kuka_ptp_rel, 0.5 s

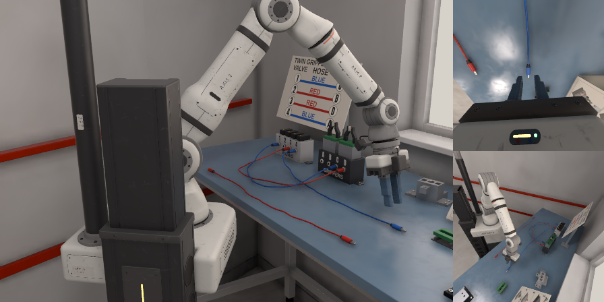R joints 70 31 107 -22 38 83, 198 -519 74, -18 -18 -97, 71 -71 0, 24. Torso joints 498. Base. Camera -984 -328 539, 94 19 -28, 19 -98 -2

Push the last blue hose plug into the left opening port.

PTP_REL {A1 0.75, A2 1.63, A3 -0.27, A4 -0.67, A5 -1.01, A6 2.61}
